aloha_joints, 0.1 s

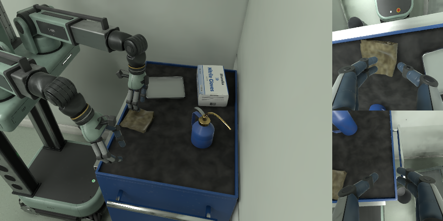R joints 24 100 45 13 -73 65, 588 -360 113, 50 0 -87, 0 -100 0, 40, tips 0 -29 145, 12 28 147, -12 28 147. L joints -25 97 166 4 -96 -76, 574 -91 64, -2 -7 -100, 19 98 -7, 43, tips 0 30 145, 12 -30 147, -12 -30 146. Torso joints 692. Camera 821 -793 733, -14 71 -69, 98 19 0
[-0.433, 1.685, 0.166, 0.069, -1.671, -1.325, 0.34, 0.000, 0.030, 0.145, 0.012, -0.030, 0.147, -0.012, -0.030, 0.146, 0.428, 1.752, 0.045, 0.218, -1.277, 1.133, 0.32, 0.000, -0.029, 0.145, 0.012, 0.028, 0.147, -0.012, 0.028, 0.147, 0.692]

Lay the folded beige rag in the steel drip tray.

[-0.428, 1.646, 0.163, 0.069, -1.632, -1.331, 0.34, 0.000, 0.031, 0.145, 0.012, -0.030, 0.146, -0.012, -0.030, 0.146, 0.428, 1.752, 0.045, 0.218, -1.277, 1.133, 0.32, 0.000, -0.029, 0.145, 0.012, 0.029, 0.146, -0.012, 0.029, 0.146, 0.692]
